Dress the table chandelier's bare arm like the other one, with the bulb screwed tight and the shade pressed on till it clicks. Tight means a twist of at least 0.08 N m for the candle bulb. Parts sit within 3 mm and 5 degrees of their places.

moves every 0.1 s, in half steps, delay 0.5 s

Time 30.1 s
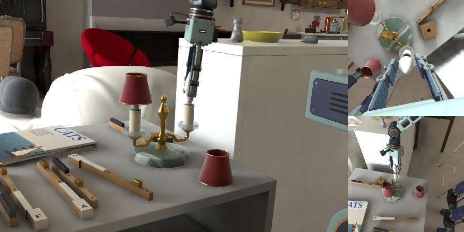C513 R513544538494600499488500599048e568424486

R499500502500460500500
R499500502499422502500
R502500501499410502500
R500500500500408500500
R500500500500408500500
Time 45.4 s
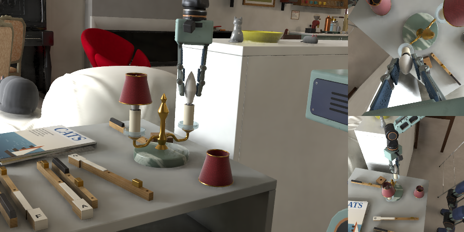C513 R513545539500600500400500500034e574431493

R496502499500608500500
R496502499500608500500
R496502501500608500500
R496502501501606498500
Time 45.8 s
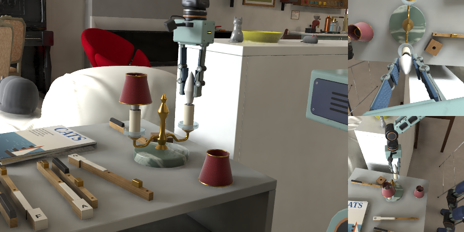C513 R513545539501600500428500570034e569428489

R496502501501608498500
R496502501500606500500
R496502501500610500500
R496502501501606498500
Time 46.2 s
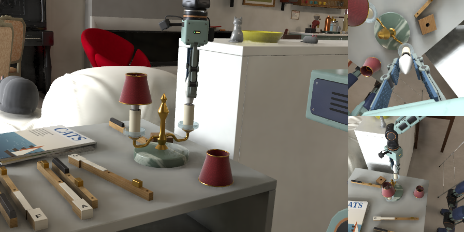C513 R513545538500600500502500600034e563426485

R497502503501606498500
R497502503500606500500
R497502501502610501500
R499502502503610499500
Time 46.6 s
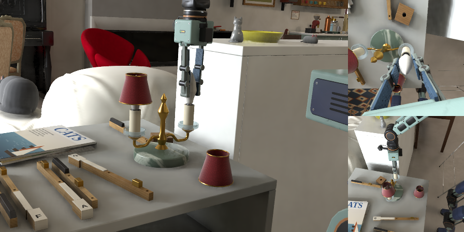C513 R513545538500600500575500566034e557425481

R499502502501606498500
R499502502501604498500
R499502502501608498500
R499502502501606498500
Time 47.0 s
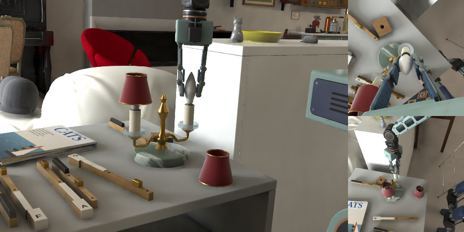C513 R513545538500600499600500491034e551426477

R502502501501606498500
R502502501501598498500
R502502501501560498500
hold
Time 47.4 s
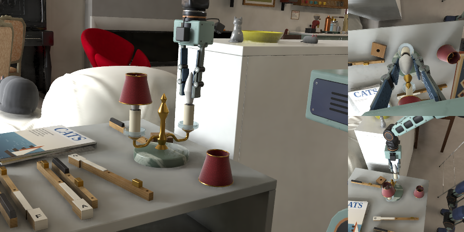C513 R513545538500600500561500421034e545427472

hold
hold
R500502500500500500510
hold
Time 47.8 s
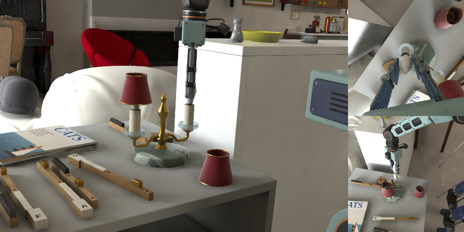C513 R513545539500600500491500400033e539429468

hold
hold
R500500500500474500500
R500500500500432500500
R500498500499404502500
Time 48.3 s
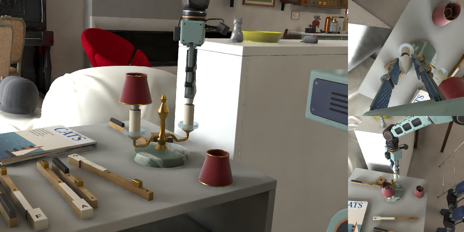C513 R513545539500600500487500401035e538429468

R500498500499394502500
R499500502500394500500
R497500501500394500500
R500500500499396502500
